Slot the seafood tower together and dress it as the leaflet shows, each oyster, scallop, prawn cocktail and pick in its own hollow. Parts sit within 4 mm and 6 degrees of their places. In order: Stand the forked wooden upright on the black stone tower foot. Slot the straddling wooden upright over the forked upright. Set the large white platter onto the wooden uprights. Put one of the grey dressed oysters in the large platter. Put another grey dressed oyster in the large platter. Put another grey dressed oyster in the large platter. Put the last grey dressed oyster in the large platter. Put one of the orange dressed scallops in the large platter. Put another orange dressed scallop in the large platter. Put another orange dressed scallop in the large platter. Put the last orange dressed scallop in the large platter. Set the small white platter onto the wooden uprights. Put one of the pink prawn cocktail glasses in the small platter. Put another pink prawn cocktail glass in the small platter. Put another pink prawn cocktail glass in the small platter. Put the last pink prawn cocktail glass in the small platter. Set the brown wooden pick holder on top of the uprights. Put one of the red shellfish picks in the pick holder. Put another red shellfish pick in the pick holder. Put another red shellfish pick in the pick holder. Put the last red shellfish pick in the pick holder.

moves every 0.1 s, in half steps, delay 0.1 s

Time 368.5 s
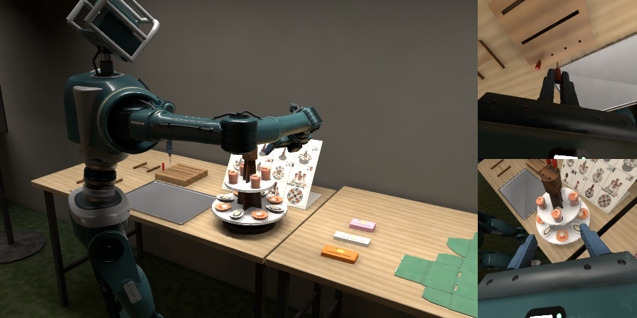C519 R532610599467565569590500544075e501570503 L419659747500600500533500405011e358576714

L535424447500496500500
L532426444
L535424444500496500500
L541424443
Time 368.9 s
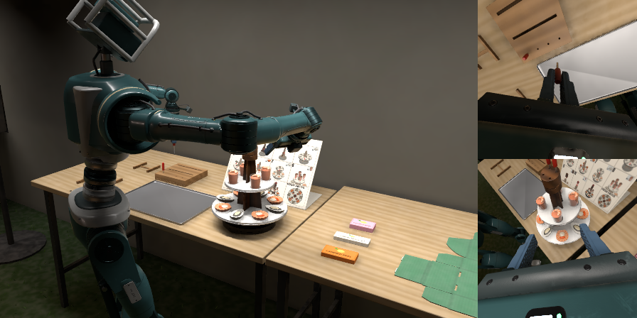C519 R532610599467565569590500544075e501570503 L426643735500600501535500406011e356574713

L546430442499498502500
L549442441499496502500
L556452435498494499500e548498512
Re500504500 L558460428498494499500
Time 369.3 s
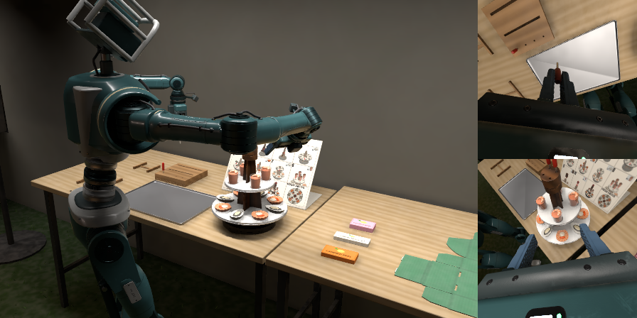C519 R532610599467565569590500544075e501570503 L436627723500600501538501407011e361574715

L556462425500496500500e561496511
L552464424500496500500
L552464427500496500500
L551468428499496502500e571492504
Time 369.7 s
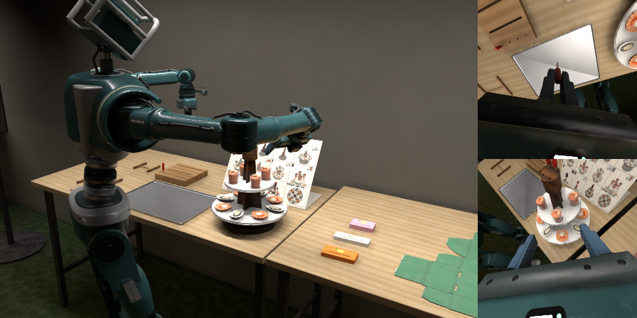C519 R532610599467565569590500544075e501569503 L448618707500600501541501409011e374573717

L554466428497494500500
L557466427498494499500
L557466427500496500500e583486490
Re500508500 L558464428500496500500
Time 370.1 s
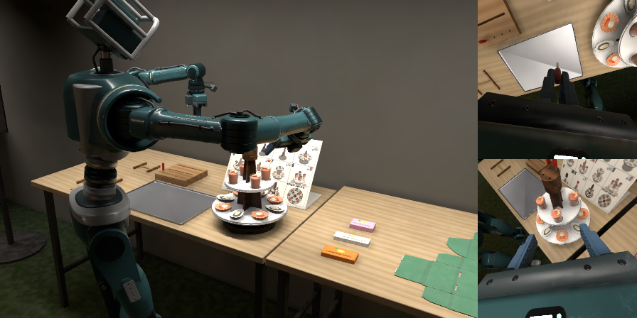C519 R532610599467565569590500544075e501569503 L459611691500600500545500411011e391572717

L560464430500494500500e585480477
Re500504500 L561466428
L559468427498496499500
L557476430498494499500e571466462
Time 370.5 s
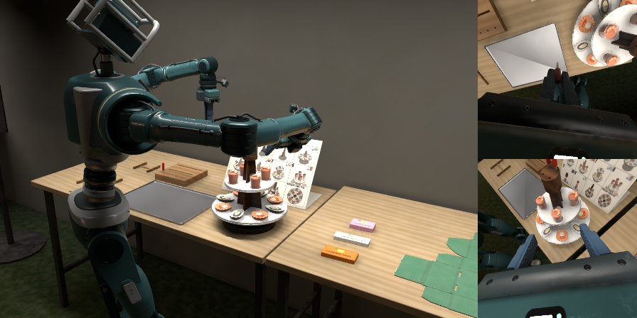C519 R532610599467565569590500544075e501571503 L472604675499600501548501412011e410567712

Re500502500 L556488434500494500500
L557492437501494498500
L556498439500494497500
L556504442
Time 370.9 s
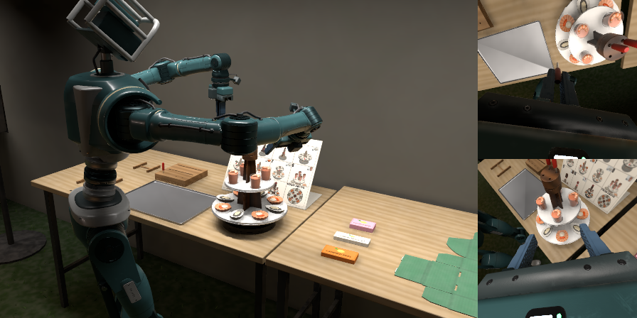C519 R532609599467565569590500543075e501570503 L485600660500600501552501415011e425560703

L560500440500496500500
L561500438500494500500
L561500442500494500500
L559500448500496497500
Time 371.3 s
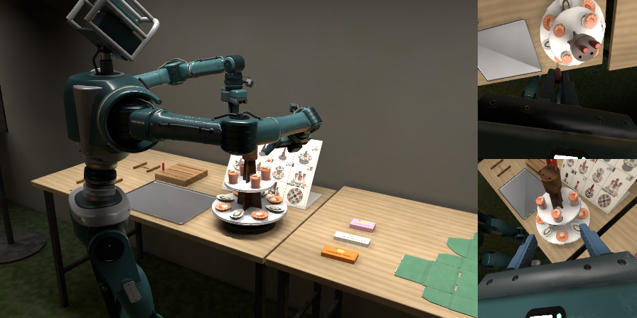C519 R532610599467565569590500544075e501570503 L497600647499600500555501417011e438560691

L554502462500498497500
L546504476
L534508490
L522510496
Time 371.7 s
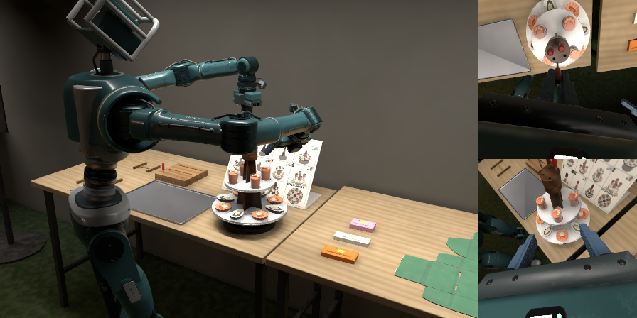C519 R532610599467565569590500544075e501570503 L509600638500600500557500418011e447559679

L512510496
L507510497
hold
hold
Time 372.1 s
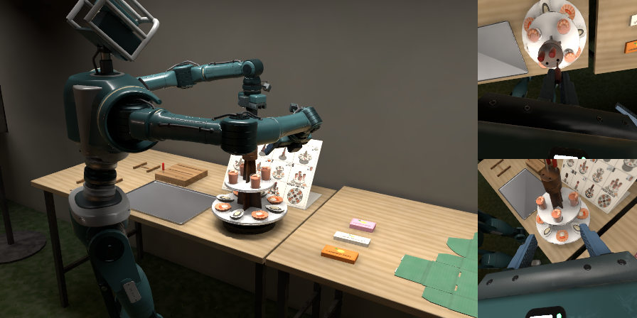C519 R532610599467565569590500544075e501570503 L512603637500600500557500418011e449560676

hold
L498504499
L500508497
L500510497
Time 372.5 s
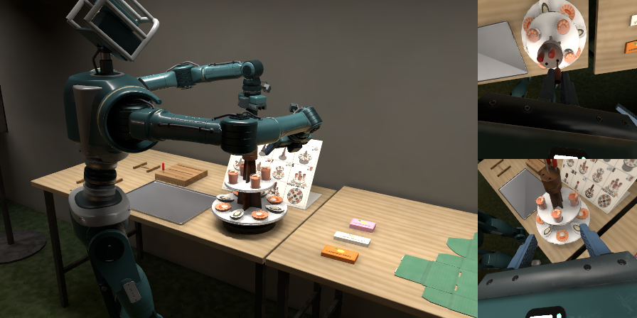C519 R532610599467565569590500544075e501570503 L512603637500600500557500418011e449561676

L501508496
L500506497
hold
hold
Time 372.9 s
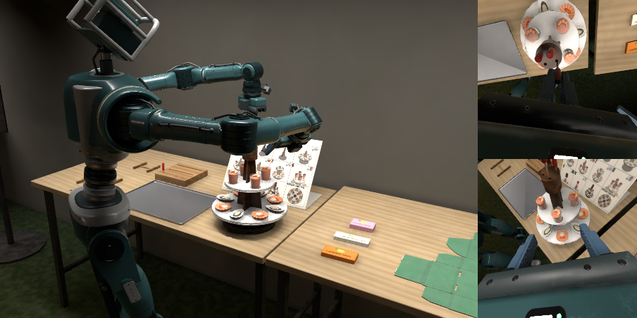C519 R532610599467565569590500544075e501570503 L512605636500600500557500418011e449562676

hold
L499502502
hold
L499502502
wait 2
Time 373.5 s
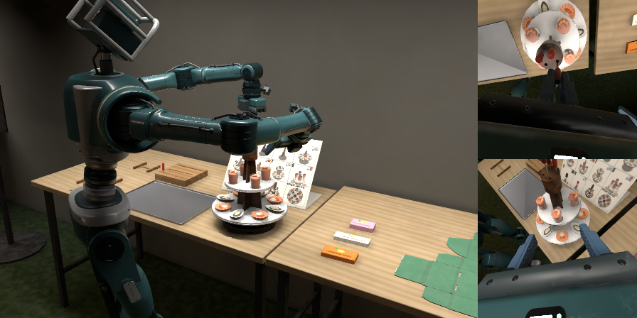C519 R532610599467565569590500544075e501570503 L512605637500600500557500418011e449562676

hold
L500504500
L500506500
L500510500
L499514502
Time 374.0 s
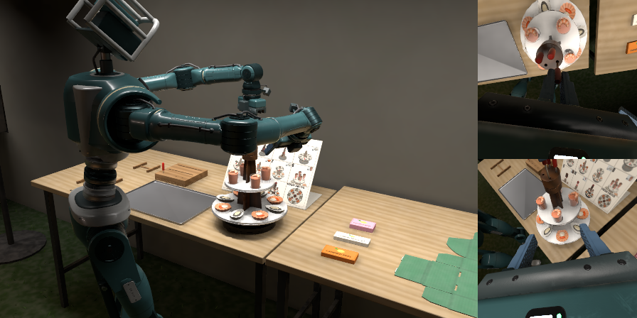C519 R532610599467565569590500544075e501570503 L512606637500600500557500418011e449562676

L499516502
L502516501
L500516500
L500516500
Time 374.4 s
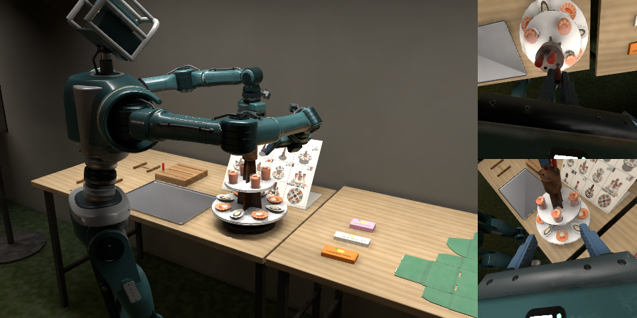C519 R532610599467565569590500544075e501570503 L512610637500600500557500418011e449564677

L500512500
L502508501
hold
hold
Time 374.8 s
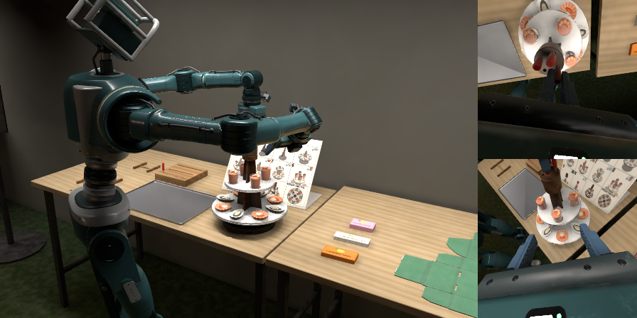C519 R532610599467565569590500544075e501570503 L512612637500600500557500418011e449566677

hold
L500500500500500500511
hold
hold
hold
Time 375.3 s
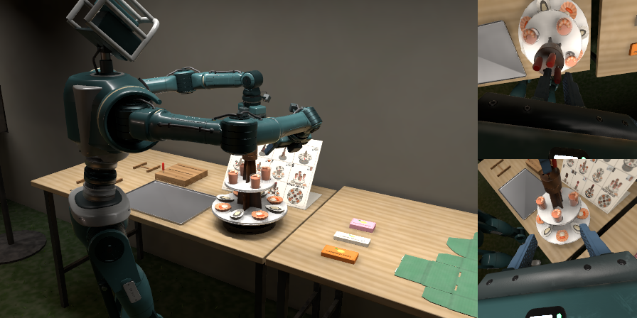C519 R532610599467565569590500544075e501570503 L512612637500600500557500418022e449566677

hold
hold
Re500510500 L500488500
L501474498
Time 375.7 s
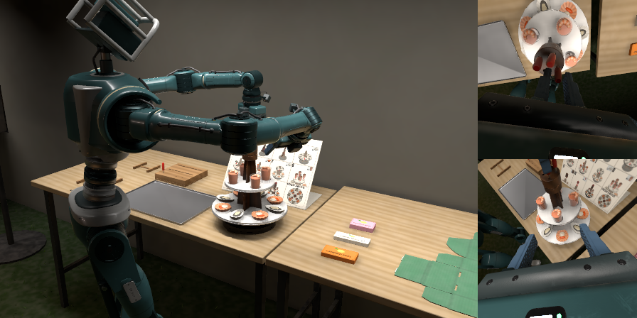C519 R532610599467565569590500544075e501570503 L512612637500600500557500418022e449566677

L500462500
L495458507
L484458523
L472466539500504500505
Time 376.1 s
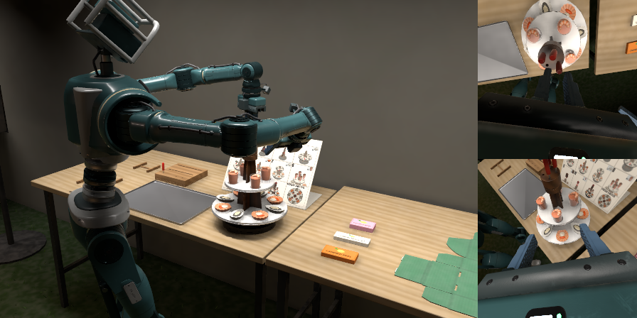C519 R532610599467565569590500544075e501571503 L511604638500600500557500418022e449563677

L457482558500506500500
L446496572500508500500
L442506582499508502500
L444508585500508503500e435506567
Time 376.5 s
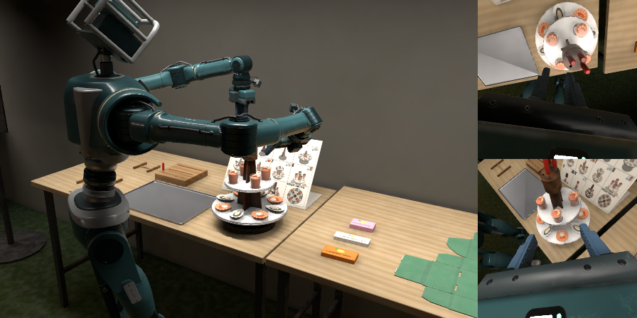C519 R532610599467565569590500544075e501571503 L502600652501600500553500415027e441562688

L448508583502508501500
L449506582500508500500
L446510577500506500500
L441518576500506500500
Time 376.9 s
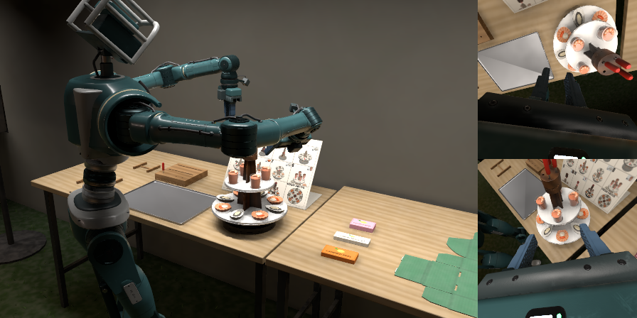C519 R532610599467565569590500544075e501572503 L490602670501600500548500412027e427564702

R500500500 L440526570499506502500
L438534566500504503500e426514536
L436536565502504501500
L434534566500504500500
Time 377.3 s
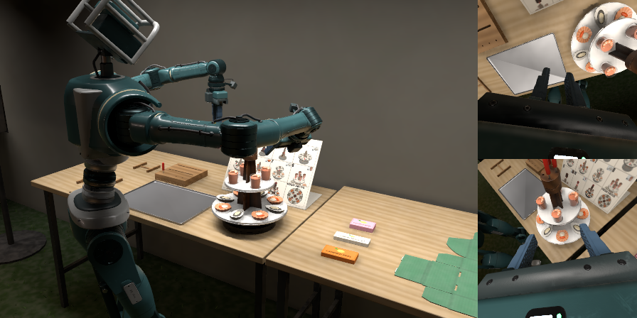C519 R532610599467565569590500544075e501572503 L477609685500600500544500410027e411568711

L434536566499504502500
L433538567499504502500
L436536565500504500500
L438536564500504500500
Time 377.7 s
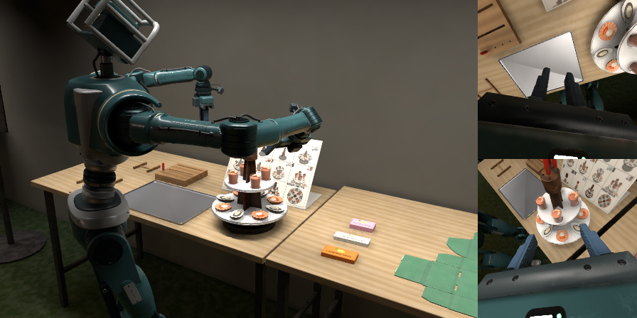C519 R532610599467565569590500544075e501572503 L463616700500600500542499409027e392572717

L438534564502504501500
L436532565502504501500
L435536567500506500500
L435540567
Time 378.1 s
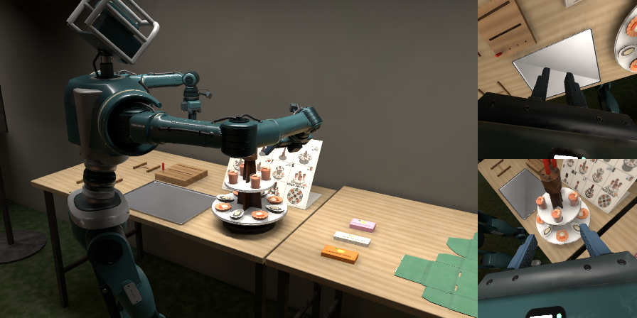C519 R532610599467565569590500544075e501572503 L449624714500600500538500408027e376574717

L434538569500504500500
L435532567500504500500
L438530566500504500500
L439532565500504500500
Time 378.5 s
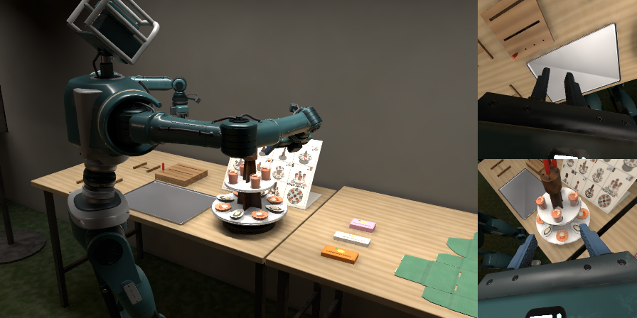C519 R532610599467565569590500544075e501572503 L435632729500600499535499406027e362575715

L440540563502504501500
L440548560502504501500
L442556554
L445564549
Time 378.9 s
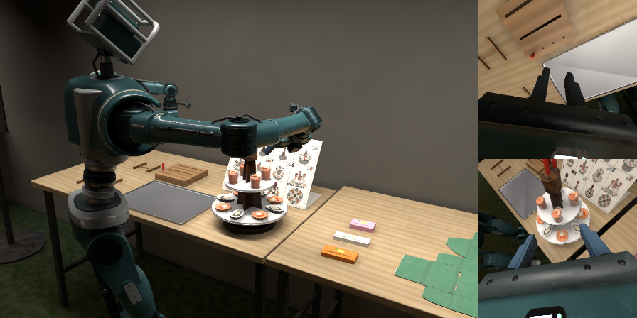C519 R532610599467565569590500544075e501572503 L422641742500600500532500405027e355574713

L446570548500500500500
L450576546
L458574539
L469568530
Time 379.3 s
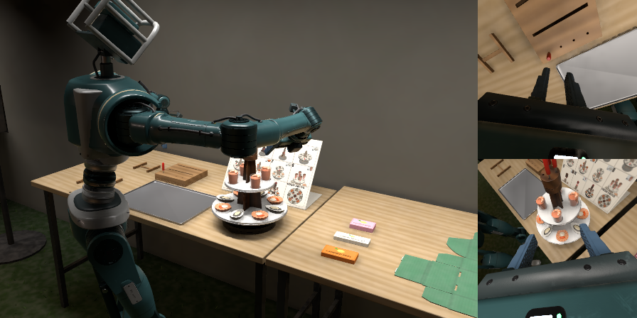C519 R532610599467565569590500544075e501572503 L411657753500600499532499405027e353575712

L482558519
L494548505e520506507
L500536500
L503524500
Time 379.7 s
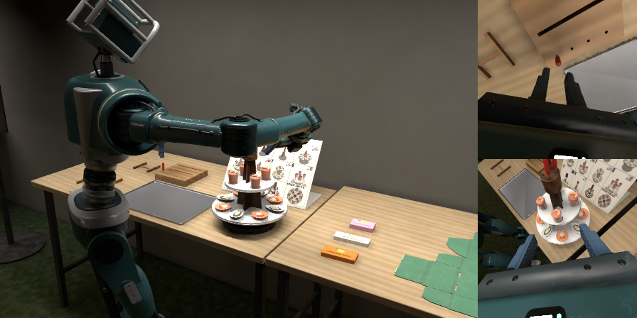C519 R532609599467565569590500544075e501572503 L407669756500600499532499405027e357578714

hold
L500502500
hold
hold
L500504500
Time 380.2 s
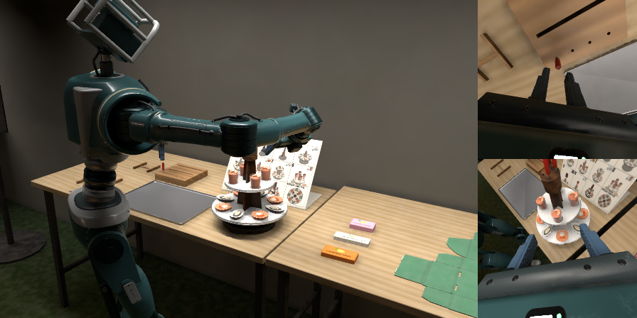C519 R532610599467565569590500544075e501571503 L407671756500600500532500405027e359578714

L500510503
L502516504
L500518503
L500520503
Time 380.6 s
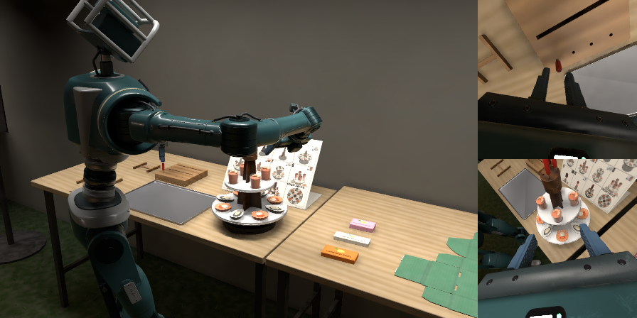C519 R532610599467565569590500544075e501571503 L408674756500600499532500405027e360579714

L500520503
L500520500
L498520499
L500518500
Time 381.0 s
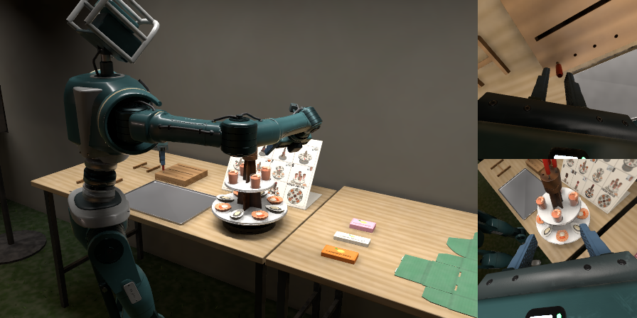C519 R532610599467565569590500544075e501571503 L408678756500600499532499405027e362581715

L500514500
L500512500
L500510500
L500506500
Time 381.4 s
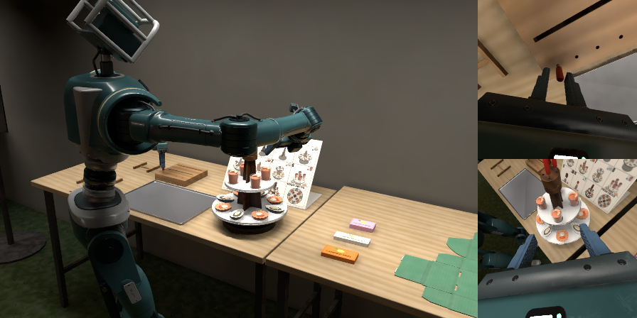C519 R532610599467565569590500544075e501571503 L408681756500600499532500405027e363583715

hold
hold
L500500500500500500497
hold
L500500500500500500497
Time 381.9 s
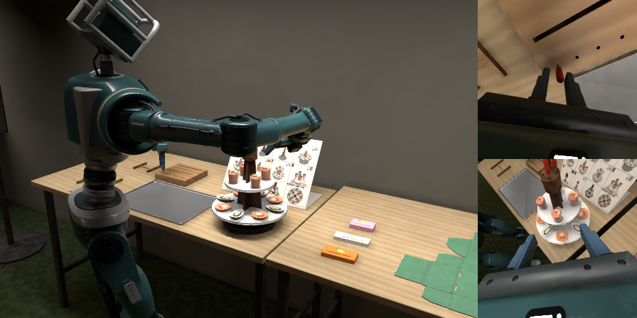C519 R532610599467565569590500544075e501571503 L407682756500600499532500405024e364583715

hold
L500500500500500500497
hold
L500500500500500500497
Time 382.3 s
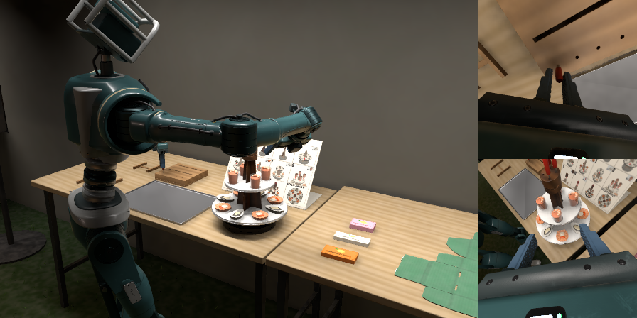C519 R532610599467565569590500544075e501571503 L407682756500600499532500405018e364583715

hold
L500500500500500500497
hold
L500500500500500500497
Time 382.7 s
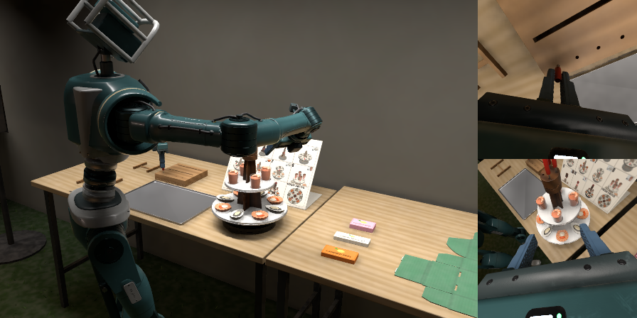C519 R532610599467565569590500544075e501571503 L407682756500600499532500405012e364583715

hold
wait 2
L500494500
L500486500
L502478501
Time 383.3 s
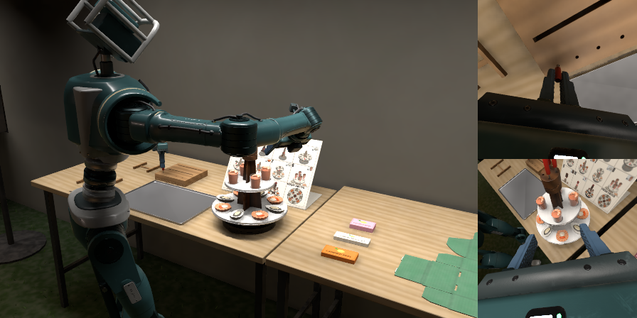C519 R532610599467565569590500544075e501571503 L407681756500600499532500405011e364583715

L502474501
L502464501
L500452503
L500446500
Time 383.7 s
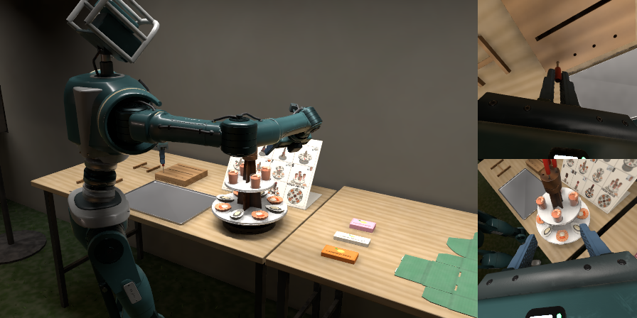C519 R532610599467565569590500544075e501571503 L408675757500600500532500405011e361581714

L503442492
L514434473
L524426456500502500500
L534424445
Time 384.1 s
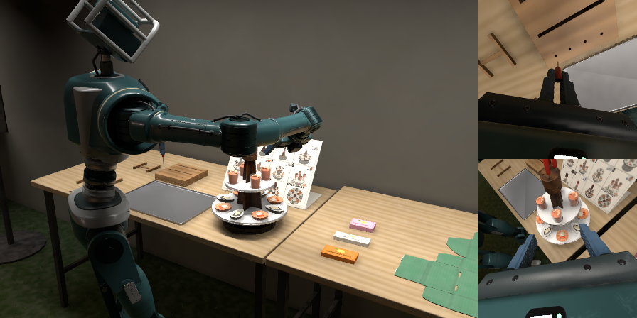C519 R532610599467565569590500544075e501571503 L409662754500600500532500405011e355576713

L538426443500502500500
L541426443
L539426442
L540424440500502500500
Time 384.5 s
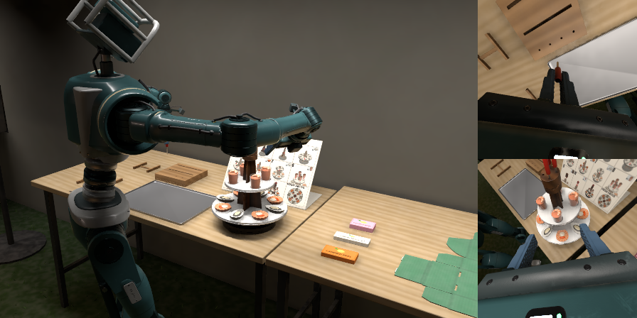C519 R532610599467565569590500544075e501571503 L417646742500600500531500405011e351573711

L541426438
L542436437497502500500
L546446435497502500500
L551458431500504500500
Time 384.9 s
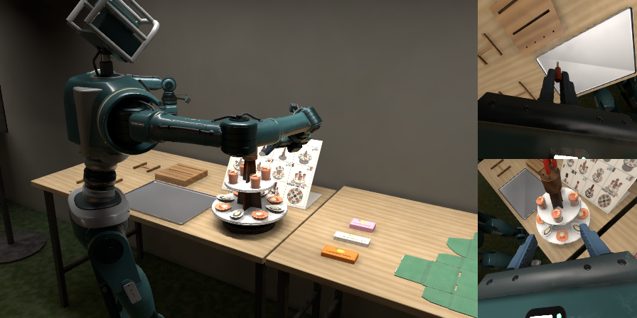C519 R532610599467565569590500544075e501571503 L426630729500600501530501405011e352572712

L555462426
L557464423e557498516
Re500502500 L559466424497502500500
L562470424497504500500e573494515
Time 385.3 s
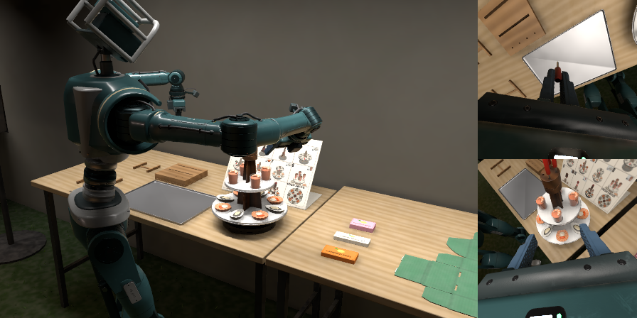C519 R532609599467565569590500544075e501571503 L437621713500600501528501404011e362573715

L562470424
L560462425500502500500e581486506
Re500508500 L558462426500502500500
L560462425500504500500e588484496
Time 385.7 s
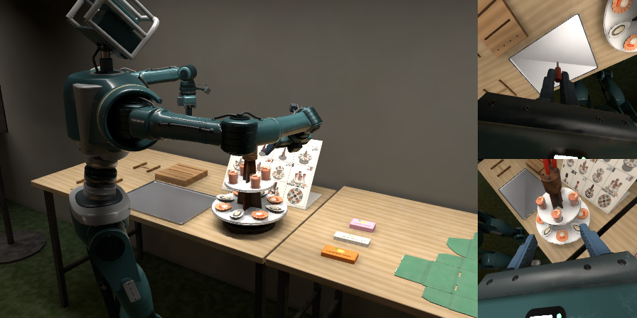C519 R532610599467565569590500543075e501570503 L450613696500600500526500403011e379572717

Re500508500 L562466424
L562464424e590474483
Re500508500 L558468421498502499500
L559470427500504497500e585476470
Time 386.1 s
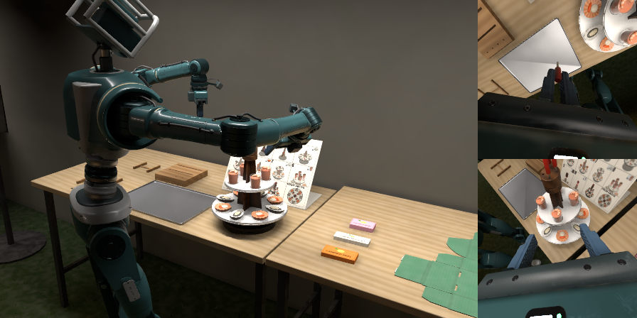C519 R532610599467565568590500544075e501571503 L463606679499600501524501403011e400569715

Re500506500 L560480430500504500500
L561480438e571464462
Re500492500 L558490446e562472461
L558500453
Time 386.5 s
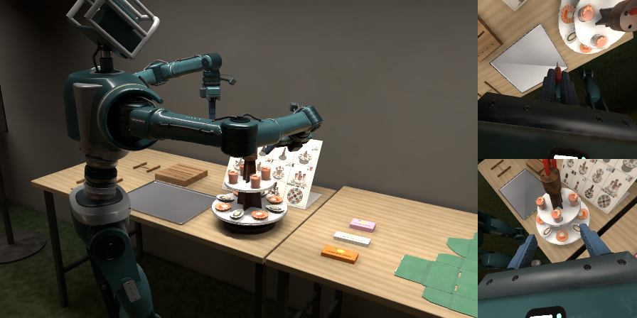C519 R532609599467565569590499543075e501572503 L476600664500600501522501403011e418562708

L561498455
L562502454498502499500
L562502451
L561502448
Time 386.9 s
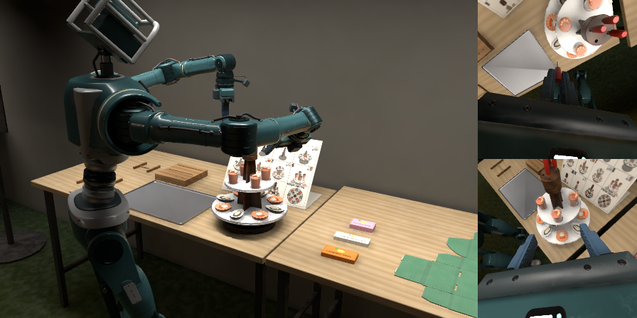C519 R532609599467565569590500544075e501571503 L489600654500600500522500402011e431560698

L560504447501502498500e552490441
L552506454
L542508466
L526510481
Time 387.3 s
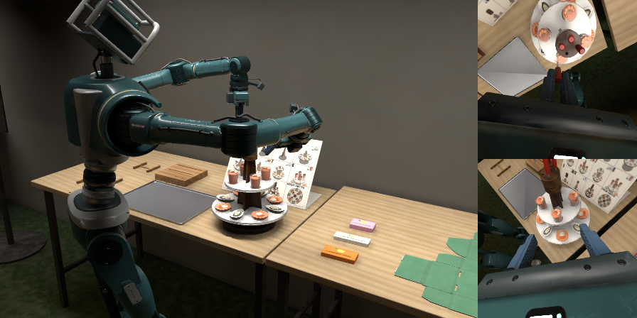C519 R532610599467565569590500543075e501572503 L502601642500600500521500402011e442559686

L512510494
L506508499
L504506498
hold
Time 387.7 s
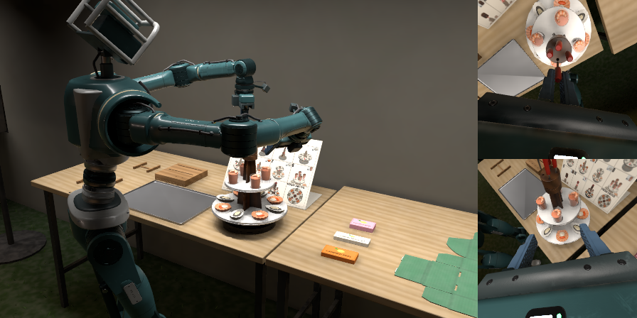C519 R532610599467565569590500544075e501572503 L506603640500600500521500402011e445560682

hold
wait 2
L499504502
L499508502
L499510502
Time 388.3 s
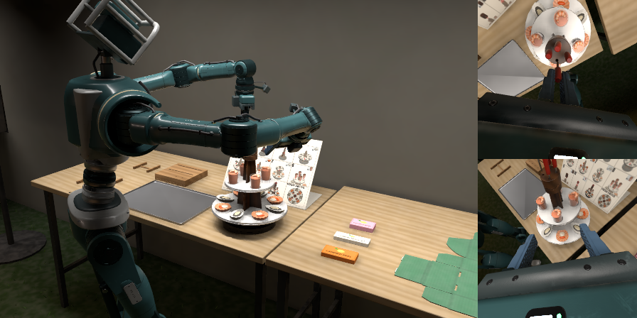C519 R532610599467565569590500544075e501572503 L506603640500600500521500402011e445560682

L499508502
hold
hold
hold
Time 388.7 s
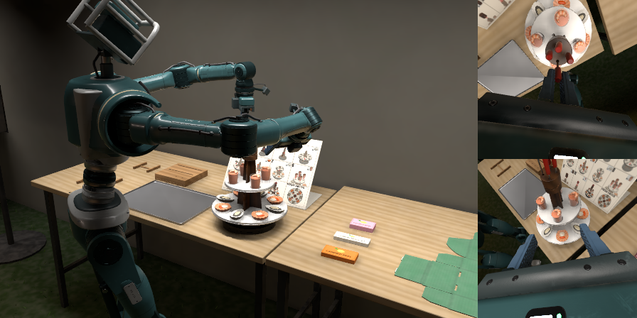C519 R532610599467565569590500544075e501572503 L506605640500600500521500402011e445561683

L499502502
L499504502
L499508502
L500512500
L500514500
